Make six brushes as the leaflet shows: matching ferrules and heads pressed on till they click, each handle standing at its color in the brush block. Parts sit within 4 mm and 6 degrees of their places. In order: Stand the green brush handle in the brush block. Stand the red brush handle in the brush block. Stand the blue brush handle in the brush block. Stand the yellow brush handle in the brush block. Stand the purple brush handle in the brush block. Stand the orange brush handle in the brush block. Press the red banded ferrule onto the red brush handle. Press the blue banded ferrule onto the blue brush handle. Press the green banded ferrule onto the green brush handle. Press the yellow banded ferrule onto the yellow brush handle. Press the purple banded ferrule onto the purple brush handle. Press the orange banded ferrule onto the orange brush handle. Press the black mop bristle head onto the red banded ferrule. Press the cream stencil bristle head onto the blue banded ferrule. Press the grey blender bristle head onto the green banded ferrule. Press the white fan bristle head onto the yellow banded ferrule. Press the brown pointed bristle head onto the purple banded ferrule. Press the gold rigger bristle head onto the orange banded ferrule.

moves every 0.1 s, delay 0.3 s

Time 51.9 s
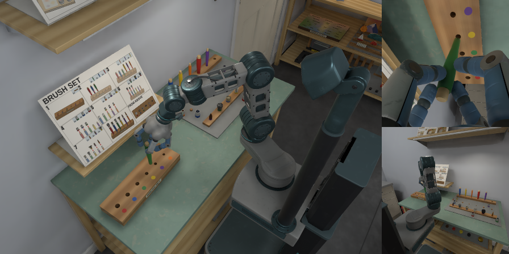C550 R457742431460591493498492400015t500488657i530500657m500523657r469500657e551668455

R484516483499498501500
R491520491500499501500
R496520494
R499515497
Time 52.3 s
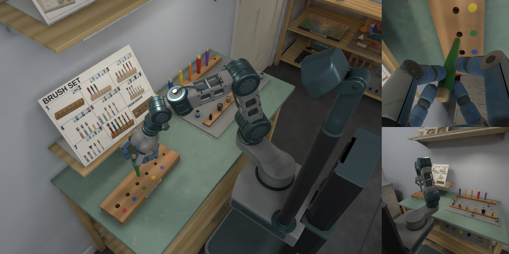C550 R447746420460591491503491400015t500488657i530500657m500522657r469500657e540670449

R499508499
R500503500
R500501500
hold
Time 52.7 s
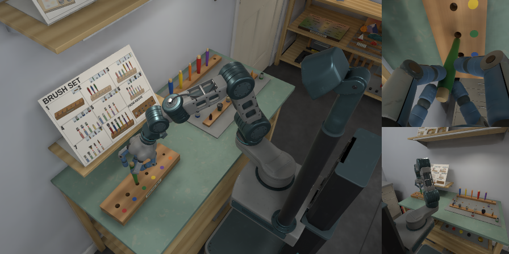C550 R446753419460591491503492400015t500488657i530500657m500522657r469500657e537671448

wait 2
R500501501
R501503501
R501505502
R501505502
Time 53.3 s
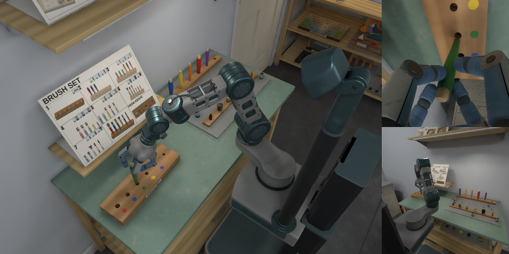C550 R446753419459591491503492400015t500488657i530500657m500522657r469500657e537671448

R500504502
R500503501
R501503500
hold
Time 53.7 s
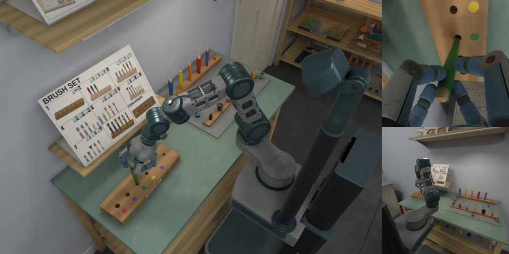C550 R446755420460591491503492400015t500488657i530500657m500522657r469500657e536671448

hold
hold
hold
R500501500
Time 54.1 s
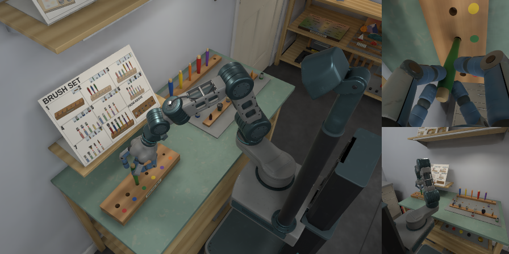C550 R446756420459591491503492400015t500488657i530500657m500522657r469500657e536671448

R500503500
R500505500
R500506500
R499507500
R499508500
R500508501
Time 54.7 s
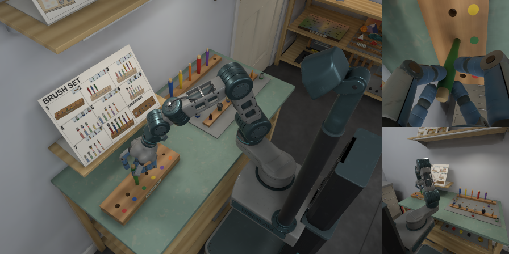C550 R446758420460591491503492400015t500488657i530500657m500522657r469500657e536672448

R501507501
R500507500
R500506500e499505501
R500505500
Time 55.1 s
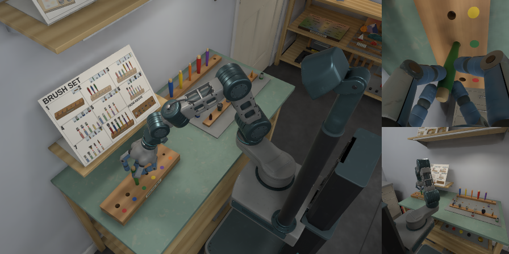C550 R446762420459591491504492400015t500488657i530500657m500522657r469500657e534672447

hold
R500502499
hold
hold
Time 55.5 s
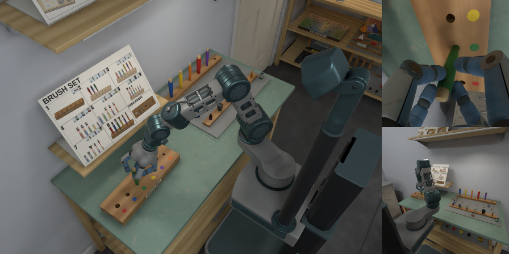C550 R446764420459591491503492400015t500488657i530500657m500522657r469500657e534674447

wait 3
R500502501
hold
R501503500
hold
hold
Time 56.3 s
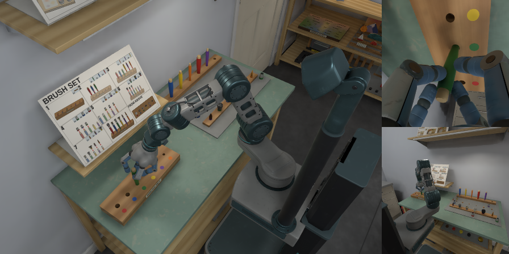C550 R446764420459591491504491400015t500489656i530500657m500523657r469500657e534674447

hold
Rt500504498m500494497
Rt500499500m500501500
Rt500498500i502500500m500502500r498500500
Rt500495500i505500500m500504500r495500500
Rt500483500i511500500m500510500r489500500
Rt500477501i513500500m500514500r487500500
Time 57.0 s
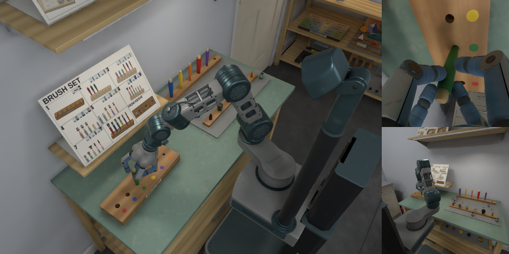C550 R446764420459591491503492400017t500488656i530500657m500524657r469500657e534674447

Rt500481501i507500500m500510500r493500500
Ri501500500r500500499
Rt500496500i495500500r505500500
Ri496500500
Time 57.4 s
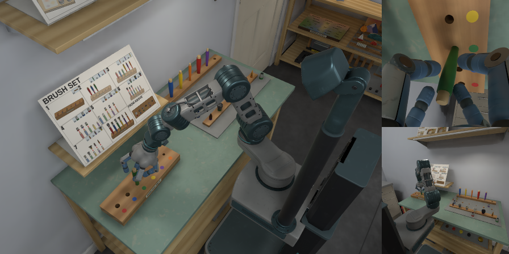C550 R446765420460591491503492400046t500469657i541500657m500534657r459500658e534674447

Ri497500500
hold
R500499500
R500497501
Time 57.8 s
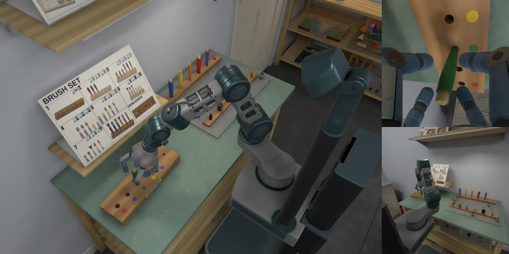C550 R446764420459591491503492400055t500463657i538500657m500537657r462500657e534674447

R500492501
R500488501
R500483501
R501478500
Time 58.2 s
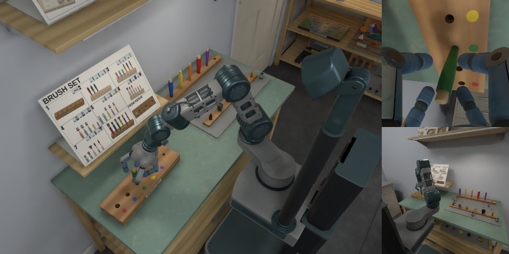C550 R446764420459591491503492400055t500463657i537500657m500537657r462500657e534673448

R501475500
R500476500
R500480500
R500484500
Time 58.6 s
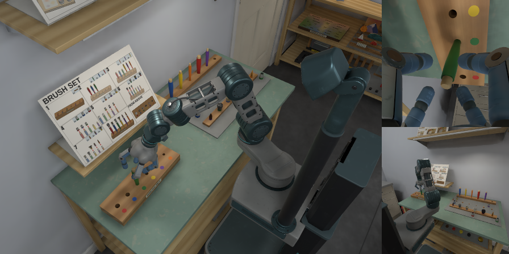C550 R446755420459591491504492400055t500463657i537500657m500537657r462500657e537672448

R500488500
R500492500
R500496500
hold
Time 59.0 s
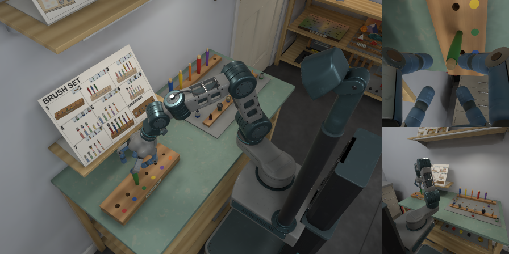C550 R446747420459591491504492400055t500463657i537500657m500537657r462500657e539671449

hold
hold
R503500503500501500500
R506499506500502500500
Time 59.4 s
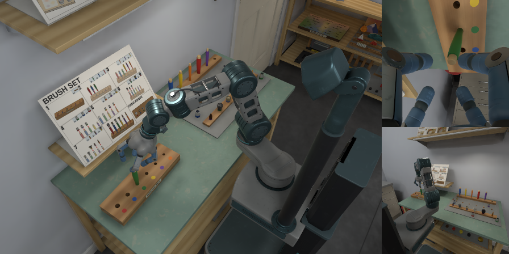C550 R446746420459591491504492400055t500463657i537500657m500537657r462500657e539670449

R511498512500504500500
R516498519500506499500
R523497526501508499500
R529496532501510499500
R531496534501511499500
